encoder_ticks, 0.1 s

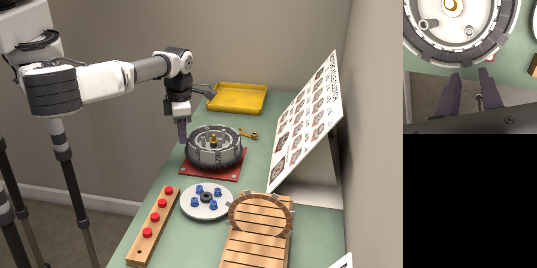R joints 55 107 -91 131 -78 79 53, 592 73 100, 0 0 -100, 38 -92 0, 26. Torso joints 643. Base. Camera 895 -813 685, -23 82 -53, 97 25 -3
2670,3261,1018,3544,1160,2942,2651,26,643,0,0,2048

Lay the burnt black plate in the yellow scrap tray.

2667,3254,1001,3544,1143,2934,2653,26,643,0,0,2048
